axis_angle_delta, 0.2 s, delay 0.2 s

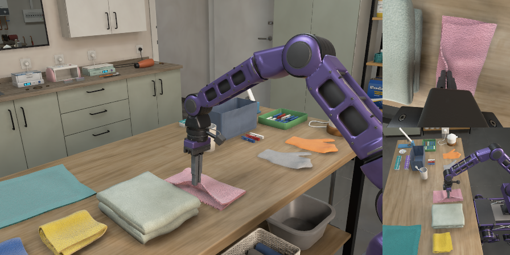R 593 23 42, -1 9 -100, 8 -99 -9, 3. Camera -108 663 554, 70 -63 -33, -68 -74 -4

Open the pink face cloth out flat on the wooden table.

position: 0.0 -0.8 0.3; rotation: 1.00 0.08 -0.01 2.7; gripper: 0.0
